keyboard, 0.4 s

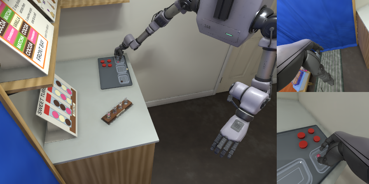R -178 990 1449, -11 96 -26, -71 10 70, 12, tips 15 27 125, 22 65 126, 5 43 74, -11 40 66, -27 38 59. L 354 726 449, 0 100 0, 72 0 69, 96, tips 15 12 123, 26 -105 124, 5 -106 125, -16 -106 122, -40 -102 103. Base. Camera 1040, 0 70 72, 100 0 0

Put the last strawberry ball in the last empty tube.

R> f2
